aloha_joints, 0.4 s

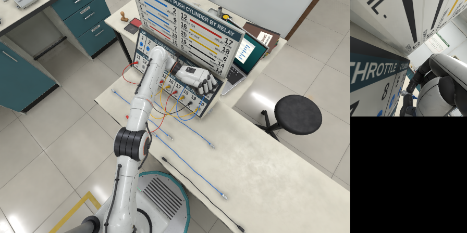R joints -30 61 42 -113 129 49, 758 122 174, -4 -59 -81, 35 -77 54, 0, tips 25 53 155, 26 79 157, 9 64 89, -15 61 79, -32 59 72. Torso joints 474. Base. Camera 376 -28 892, 24 26 -93, 64 -76 -5
[-0.521, 1.072, 0.734, -1.971, 2.251, 0.848, 0.00, 0.025, 0.053, 0.155, 0.026, 0.079, 0.157, 0.009, 0.064, 0.089, -0.015, 0.061, 0.079, -0.032, 0.059, 0.072, 0.474, 0.000, 0.000, 0.000]

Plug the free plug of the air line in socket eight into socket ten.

[-0.520, 1.094, 0.698, -1.981, 2.261, 0.826, 0.00, 0.028, 0.068, 0.147, 0.029, 0.064, 0.149, 0.009, 0.064, 0.088, -0.015, 0.062, 0.079, -0.031, 0.059, 0.071, 0.474, 0.000, 0.000, 0.000]
